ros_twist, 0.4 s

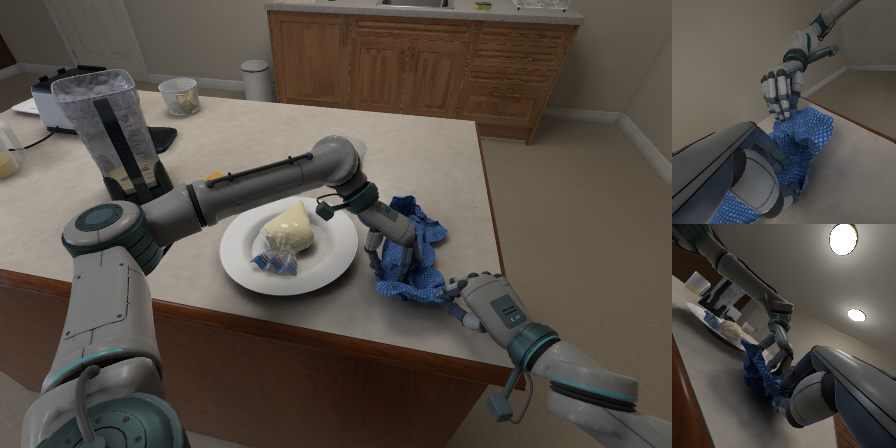R 491 102 947, 31 58 -76, 37 66 65, 0, tips 15 43 122, 21 55 121, 4 50 124, -12 48 120, -28 50 106. L 504 209 927, -16 -15 -98, -31 94 -9, 20, tips 15 -30 122, 21 -65 123, 4 -65 123, -13 -66 120, -28 -67 107. Camera 116 49 1419, 59 44 -68, 59 -81 0

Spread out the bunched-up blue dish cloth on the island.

right_twist: {linear: {x: -0.045, y: -0.021, z: -0.026}, angular: {x: -0.24, y: 0.15, z: -0.19}}
right_gripper: {position: 0.000}
right_thumb: {thumb_x: 0.000, thumb_y: 0.000, thumb_z: 0.000}
right_index: {index_x: 0.000, index_y: 0.000, index_z: 0.000}
right_middle: {middle_x: 0.000, middle_y: 0.000, middle_z: 0.000}
right_ring: {ring_x: 0.000, ring_y: 0.000, ring_z: 0.000}
right_little: {little_x: 0.000, little_y: 0.000, little_z: 0.000}
left_twist: {linear: {x: 0.000, y: 0.000, z: 0.000}, angular: {x: 0.00, y: 0.00, z: 0.00}}
left_gripper: {position: 0.025}
left_thumb: {thumb_x: 0.002, thumb_y: 0.000, thumb_z: -0.002}
left_index: {index_x: 0.000, index_y: 0.000, index_z: 0.000}
left_middle: {middle_x: 0.000, middle_y: 0.000, middle_z: 0.000}
left_ring: {ring_x: 0.000, ring_y: 0.000, ring_z: 0.000}
left_little: {little_x: 0.000, little_y: 0.000, little_z: 0.000}
